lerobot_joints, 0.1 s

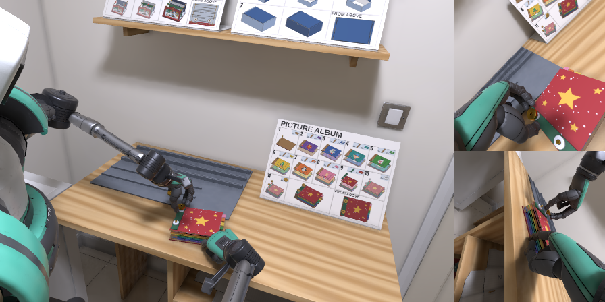R joints 47 16 -62 72 86 -46 -84, 495 101 0, 32 30 -90, -27 94 22, 0, tips 33 78 94, 29 110 121, 6 40 64, -10 37 59, -22 37 54. L joints 61 71 -82 124 27 -79 98, 441 291 67, 4 3 -100, -83 -55 -4, 31, tips 15 -24 124, 24 -70 125, 6 -70 125, -10 -40 66, -22 -39 59. Torso joints 297. Base. Camera 171 -475 679, 42 78 -45, 89 -44 8
{"right_j1.pos": 46.5, "right_j2.pos": 15.8, "right_j3.pos": -61.6, "right_j4.pos": 72.3, "right_j5.pos": 86.2, "right_j6.pos": -45.9, "right_j7.pos": -84.3, "right_grip.pos": 0, "right_thumb_x.pos": 32.9, "right_thumb_y.pos": 77.8, "right_thumb_z.pos": 94.2, "right_index_x.pos": 28.5, "right_index_y.pos": 109.7, "right_index_z.pos": 121.4, "right_middle_x.pos": 5.6, "right_middle_y.pos": 40.2, "right_middle_z.pos": 64.3, "right_ring_x.pos": -9.9, "right_ring_y.pos": 37.2, "right_ring_z.pos": 59.2, "right_little_x.pos": -21.6, "right_little_y.pos": 37.2, "right_little_z.pos": 54.2, "left_j1.pos": 61.1, "left_j2.pos": 70.5, "left_j3.pos": -82.4, "left_j4.pos": 124.2, "left_j5.pos": 27.0, "left_j6.pos": -79.2, "left_j7.pos": 97.6, "left_grip.pos": 32, "left_thumb_x.pos": 15.1, "left_thumb_y.pos": -23.8, "left_thumb_z.pos": 124.0, "left_index_x.pos": 23.7, "left_index_y.pos": -69.8, "left_index_z.pos": 125.2, "left_middle_x.pos": 5.9, "left_middle_y.pos": -70.0, "left_middle_z.pos": 125.0, "left_ring_x.pos": -9.9, "left_ring_y.pos": -39.9, "left_ring_z.pos": 65.8, "left_little_x.pos": -21.5, "left_little_y.pos": -39.1, "left_little_z.pos": 59.0, "t1.pos": 297.2, "forward.pos": 0.0, "left.pos": 0.0, "turn_left.pos": 0.0}

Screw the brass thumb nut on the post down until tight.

{"right_j1.pos": 46.6, "right_j2.pos": 15.7, "right_j3.pos": -61.8, "right_j4.pos": 72.2, "right_j5.pos": 85.8, "right_j6.pos": -45.8, "right_j7.pos": -84.0, "right_grip.pos": 0, "right_thumb_x.pos": 33.1, "right_thumb_y.pos": 78.0, "right_thumb_z.pos": 94.3, "right_index_x.pos": 29.5, "right_index_y.pos": 109.7, "right_index_z.pos": 121.4, "right_middle_x.pos": 5.7, "right_middle_y.pos": 39.7, "right_middle_z.pos": 64.3, "right_ring_x.pos": -10.0, "right_ring_y.pos": 37.2, "right_ring_z.pos": 59.1, "right_little_x.pos": -21.6, "right_little_y.pos": 37.1, "right_little_z.pos": 54.6, "left_j1.pos": 59.8, "left_j2.pos": 59.7, "left_j3.pos": -78.6, "left_j4.pos": 117.9, "left_j5.pos": 31.0, "left_j6.pos": -100.5, "left_j7.pos": 116.1, "left_grip.pos": 32, "left_thumb_x.pos": 15.2, "left_thumb_y.pos": -23.9, "left_thumb_z.pos": 124.0, "left_index_x.pos": 23.6, "left_index_y.pos": -70.0, "left_index_z.pos": 125.2, "left_middle_x.pos": 5.8, "left_middle_y.pos": -70.1, "left_middle_z.pos": 125.0, "left_ring_x.pos": -9.9, "left_ring_y.pos": -39.8, "left_ring_z.pos": 65.8, "left_little_x.pos": -21.3, "left_little_y.pos": -39.1, "left_little_z.pos": 59.1, "t1.pos": 297.2, "forward.pos": 0.0, "left.pos": -0.1, "turn_left.pos": 0.0}
